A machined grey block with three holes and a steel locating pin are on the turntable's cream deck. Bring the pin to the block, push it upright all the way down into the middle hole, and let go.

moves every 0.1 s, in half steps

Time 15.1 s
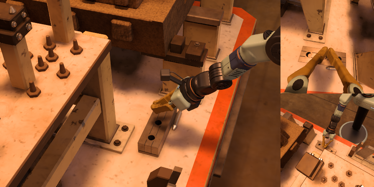C543 R505714460433570526540503592000e572635424

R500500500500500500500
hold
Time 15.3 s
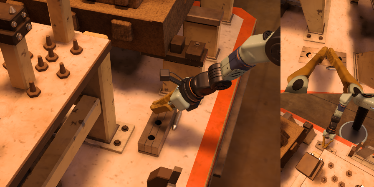C543 R505714460434570527540504591000e572635424

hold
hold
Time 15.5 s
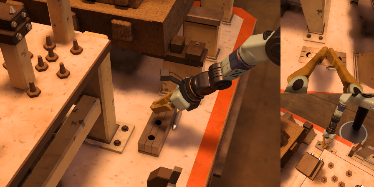C543 R505714460434570527540504591000e572635424

R506500503503502497514
R514500505507502493531
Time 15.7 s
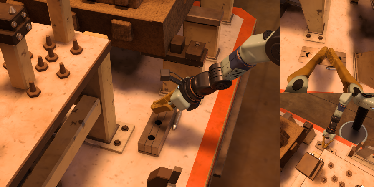C543 R506714460434570527541503591000e572634424

R523498507511502485500
R529498510513502480540
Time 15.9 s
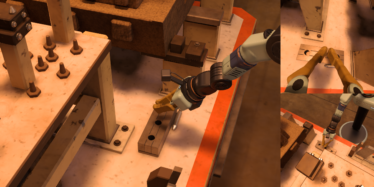C543 R508713461438572530541497591012e572633423

R536500511509502473540
R537500512506500470519
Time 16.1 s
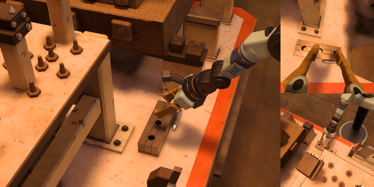C543 R511713462443575533542492591048e572631422

R523498510502498480500
R509500505
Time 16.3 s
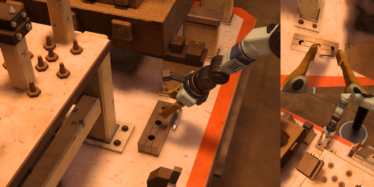C543 R515713463451580534540486591056e573630422

hold
R503500503500500497523
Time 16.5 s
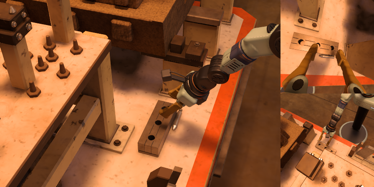C543 R515713463451581534540486591056e573630422

R513502506497498492500
R522504509492492485500
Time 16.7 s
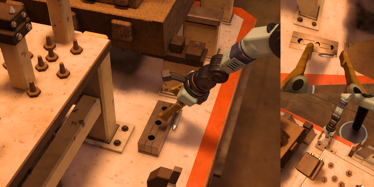C543 R515714463453581534539485591078e573629423

R530510511485488484521
R532520510478482486500
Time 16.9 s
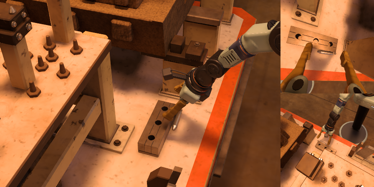C543 R519715465458586529536486592093e573629425

R529524510478480494500
R523532513483484501500
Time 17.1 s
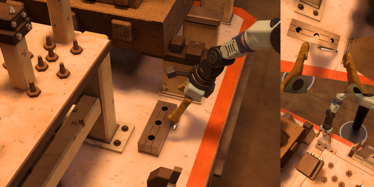C543 R521716465459589521530491595100e576632428

R516534515489490506500
R509532514495494506500
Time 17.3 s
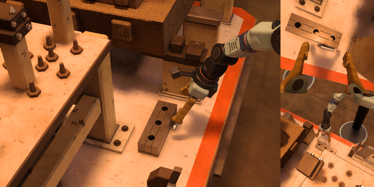C543 R524721467456589513525498597100e577636431

R505522510497496503500
R503510506499498501500
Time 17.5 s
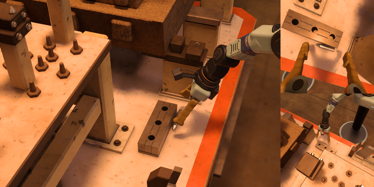C543 R524723468455589511523500597100e578640433

hold
R500500500
